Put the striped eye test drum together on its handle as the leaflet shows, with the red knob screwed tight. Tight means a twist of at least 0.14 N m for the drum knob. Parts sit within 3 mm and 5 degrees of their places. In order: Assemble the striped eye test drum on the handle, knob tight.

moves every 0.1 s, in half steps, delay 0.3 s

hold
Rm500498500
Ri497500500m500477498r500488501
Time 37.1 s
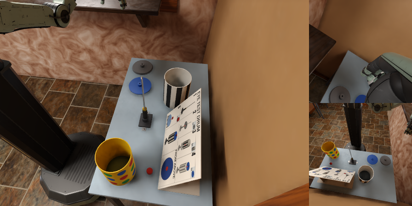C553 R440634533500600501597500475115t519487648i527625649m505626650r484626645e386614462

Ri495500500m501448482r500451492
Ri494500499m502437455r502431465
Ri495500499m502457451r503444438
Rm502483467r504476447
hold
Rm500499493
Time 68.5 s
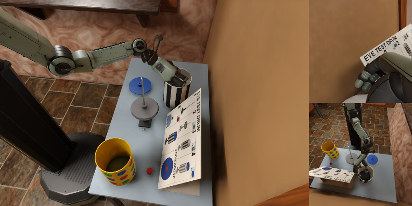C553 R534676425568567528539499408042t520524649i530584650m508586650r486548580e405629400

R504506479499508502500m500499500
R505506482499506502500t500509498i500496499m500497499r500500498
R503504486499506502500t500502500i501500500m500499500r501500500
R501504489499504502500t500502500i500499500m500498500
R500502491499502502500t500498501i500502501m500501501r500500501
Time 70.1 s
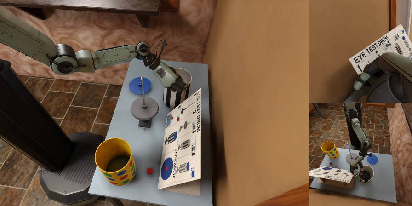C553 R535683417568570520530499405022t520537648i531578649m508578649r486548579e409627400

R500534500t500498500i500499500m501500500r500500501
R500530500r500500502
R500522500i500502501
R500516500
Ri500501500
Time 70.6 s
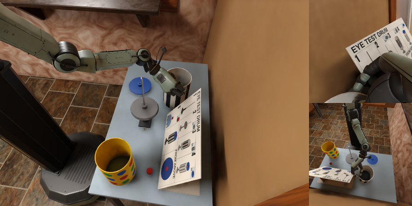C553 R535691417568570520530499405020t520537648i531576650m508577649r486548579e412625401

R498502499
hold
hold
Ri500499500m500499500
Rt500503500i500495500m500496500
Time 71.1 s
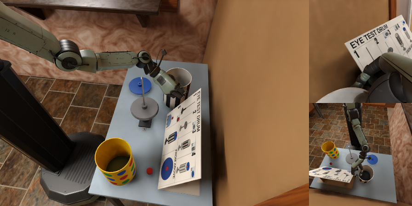C553 R535693417568570520530499405024t520535648i531578650m509577649r486548580e413624402

hold
Rt500503500i500495500m500496500
Rt500503500i500495500m500496500
Ri500495500m500496500
Rt499503500i500495500m500495500
Rt499503500i500495500m500495500
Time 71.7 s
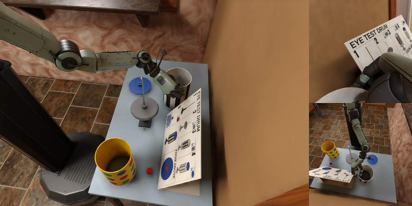C553 R535693417568570520530499405014t520538648i531571650m509572650r486548580e413624402

Rt500503500i500495500m499495500
Rt500503501i500500499m499495500
Rt500503501m500496500
Rt500504500i500502500m500501500
Rt500506500m500501500
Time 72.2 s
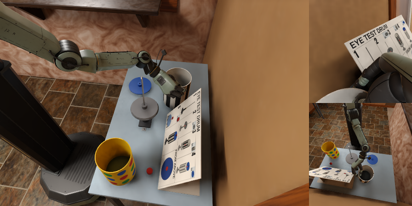C553 R535693417568570520530499405002t519543649i531565650m508564650r486548580e413624402

Rt500506498i499499499m500496498
Rt502516494i498494497m499491496r500500497
Rt503525489i498489495m499486493r500500496
Rt503527488i498489496m498485492
Rr500500497
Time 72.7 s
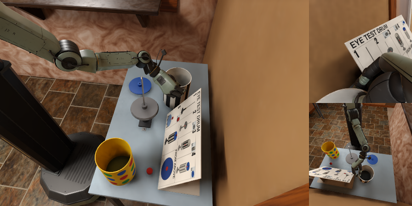C553 R535693417568570520530499405000t520547648i530565649m508564650r486548579e413624402

R500496500r500500497
R500492500r500500497
R500488500r500501497
R500482500
R500478500r500501497
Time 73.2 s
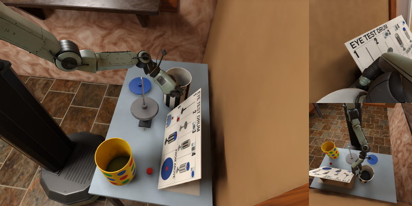C553 R535692417568570520530499405000t518548648i529564649m505563650r486549573e412624402

R500474500
R498476499r500501497
R498476499
R500476500
R500476500503500499500
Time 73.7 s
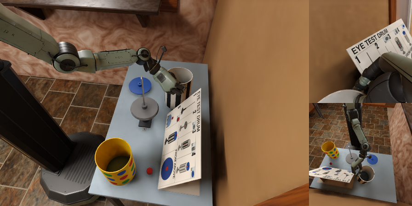C553 R535687417568570520530498405000t518548648i529563648m505563650r486550569e410626401

R500480500
R500482500
R500486500
R500490500
R498494499
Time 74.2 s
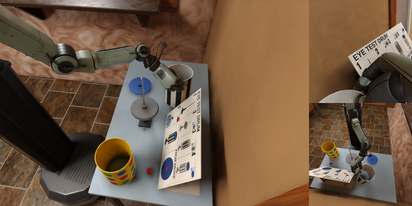C553 R535682417568570520530499405000t518548648i529563648m505563650r486551568e408627400

hold
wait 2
R500498500502500501500
hold
hold
R498498499
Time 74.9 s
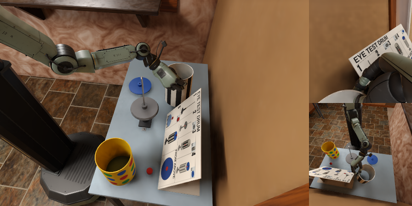C553 R535681417568570520530499405000t518548648i529563648m505563650r486551568e408627400

R498496499
R498488499503498499500m502484492r500501499
R501476498504496500500
R502462496506494501500
R502448496508492502500t502527488m496486493
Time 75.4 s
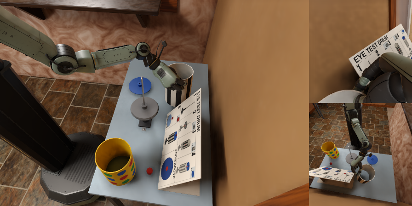C553 R535680417568570521530499405000t518548648i529563648m507564650r486551567e408628399

R502436496510490503500
R503428495510488503500
R502426492508486502500i499493497m496485492
R501426494508486502500
R500428491508486502500
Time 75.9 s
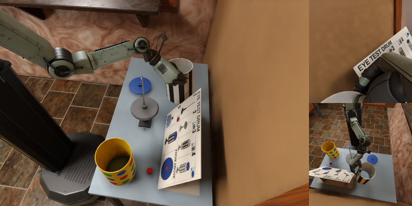C553 R536667417565570530537505407000t519547648i529562648m510564650r486552567e405630395

R501426494506482501500t505527488m500484491
R500426491506480501500
R500426491504480500500
R499426488503480499500
R498426490502478501500
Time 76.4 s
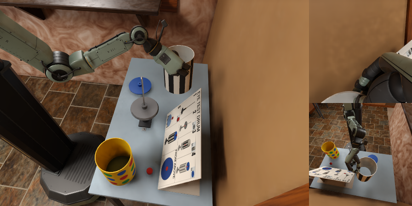C553 R536647415558569543551511414000t519547648i530562648m510564650r486552567e406630391

R498426490502478501500
R497426487502478501500
R496428487502478501500i499495498
R494428486502478501500
R487432482502476501500
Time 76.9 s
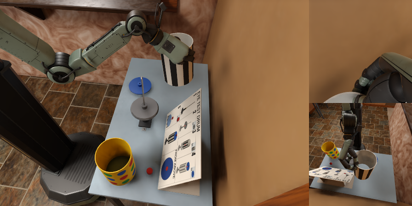C553 R535627413548568555567512426000t519547648i530561648m511564650r486552567e411628388

R481434479502476501500
R476438477502476501500
R474440476502476501500
R474450476501480503500t504528488m495482490
R477456479501482503500
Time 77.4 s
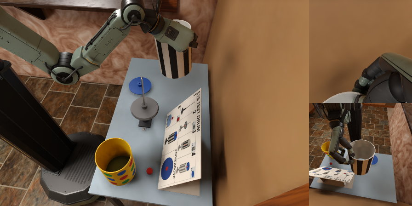C553 R531606408534568565583512445000t519547648i530561648m511564650r486552567e419623382

R483468485502486501500
R489476490502490501500
R494488495
hold
hold
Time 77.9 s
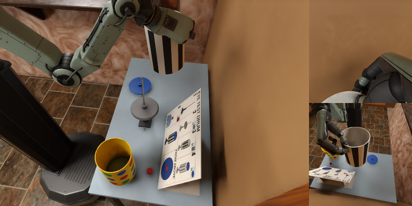C553 R525596404523568569590512458000t519547648i530562648m508564650r486552567e423620377

hold
hold
R491496495501498503500
R481496488501496503500
R472496479500496500500t506527488
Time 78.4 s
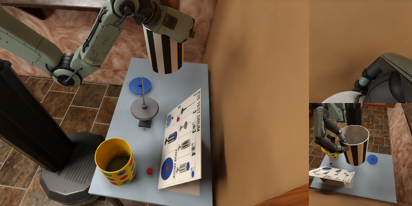C553 R525596404523568570590512459000t519547648i530562648m508564650r486552567e424620376

R465496476500494500500
R456496471501492503500
R449494467501490503500
R447494467501490503500
R450498466501490503500
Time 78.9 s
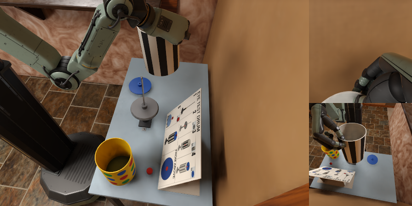C553 R518595399520568570592512462000t519547648i530562648m508564650r486552567e421622373

R461508471501490503500
R471520478501490503500
R483534489500490504500
R495548497499492506500
R502558501501492507500
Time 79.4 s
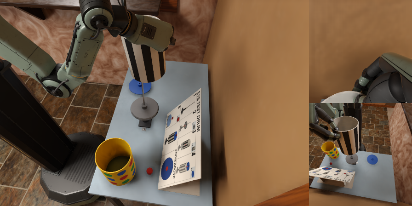C553 R505596391513568572595512470000t519547648i530562648m508564650r486552567e415625367

R505560503499492506500
R505560503499492506500
R504560505499494506500
R504562505499494506500
R504560505499492506500
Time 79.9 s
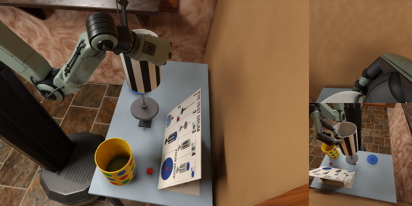C553 R504613391503570572596517479000t519547648i530562648m508564650r486552567e409629367

R504560505499494506500
R504560505500494504500
R503560504499494502500
R501560503499496502500
R501560503499496502500
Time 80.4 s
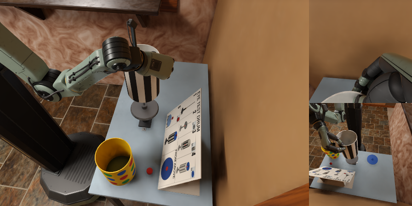C553 R506631392495570571597521486000t519547648i530562648m508564650r486552567e405631369

R501560503499496502500
R499552502499496502500
R499544502
R500532500500498500500
R500522500
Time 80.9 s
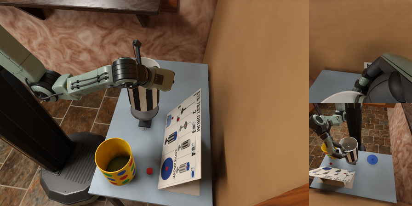C553 R506646393491571570597522490000t519547648i530562648m508564650r486552567e400633370

hold
R498500499
Rt507527488i499495498m498481489
hold
R500498500
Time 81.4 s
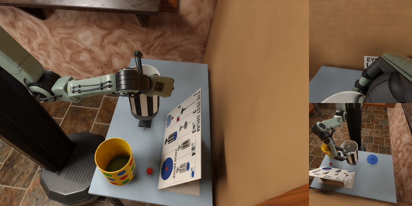C553 R506653393491571570597521492000t519547648i530562648m508564650r486552567e399634370

hold
hold
R500500500
R500504500
R498508499
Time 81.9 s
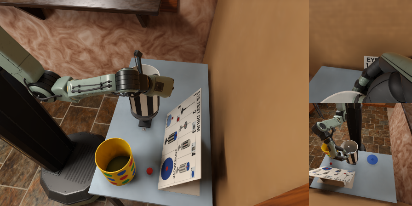C553 R506653393491571570597521491000t520547648i530562648m510564650r486552567e399634370

R496510498
R497512496
R499512497
R499512497
R498512499
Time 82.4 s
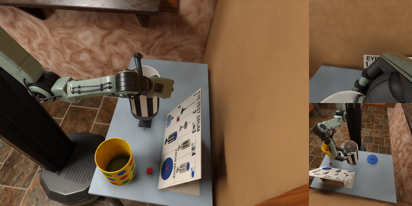C553 R506656393491571570597521491000t520547648i530562648m510564650r486552567e398634370

R498508499
R498504499
hold
hold
hold
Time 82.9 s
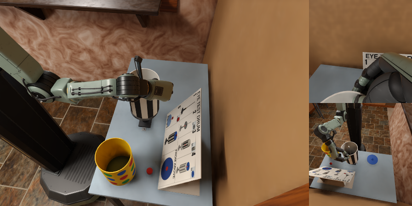C553 R505659393491571570597521491000t520547648i530562648m510564650r486552567e397634370

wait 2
R500500500
R498502499i499496498m496480488
R499502497
R499504497
R498504499
R498506499
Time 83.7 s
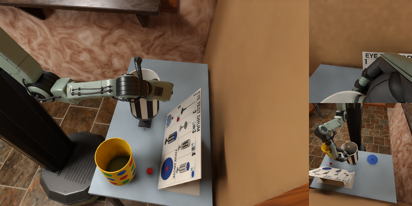C553 R505659393491571570597521491000t520547648i530562648m510564649r486552567e397634370

R498508499
R498508499
R500504500
R500504500
R500506500
